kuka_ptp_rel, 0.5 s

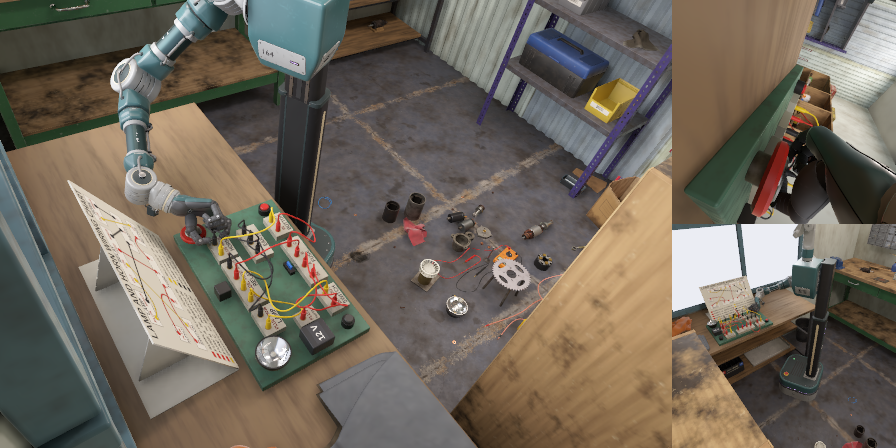R joints 39 31 -63 80 -53 56 9, 489 76 839, 45 82 -34, -88 48 0, 9, tips 18 30 106, 18 64 108, 7 44 74, -10 40 66, -22 39 59. Torso joints 727. Base. Camera 1112 546 1791, -64 -19 -74, -43 89 14

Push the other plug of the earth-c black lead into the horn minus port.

PTP_REL {A1 0.26, A2 2.65, A3 0.45, A4 3.40, A5 0.36, A6 -0.06, A7 1.66}
GRIP(9.0)
